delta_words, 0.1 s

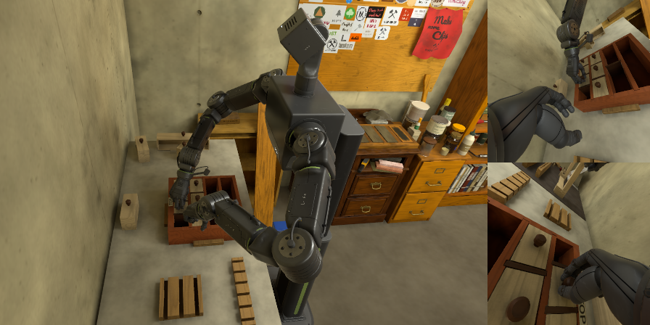R -163 971 953, -3 100 5, -29 4 -96, 8, tips 14 28 104, 20 47 104, 6 52 105, -9 36 47, -18 35 43. L -75 839 742, -1 100 0, 66 1 -75, 30, tips 12 -18 104, 20 -60 105, 5 -61 105, -9 -34 56, -18 -33 50. Base. Camera 1068, 5 61 79, 100 -9 0

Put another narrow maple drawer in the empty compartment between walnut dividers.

R down 3 tipaway 0 open 3t500499500i500503500m500502500r500500499l500500500 L right 0 close 1t500500500i500500500m500500500r500500500l500500500 B500500500
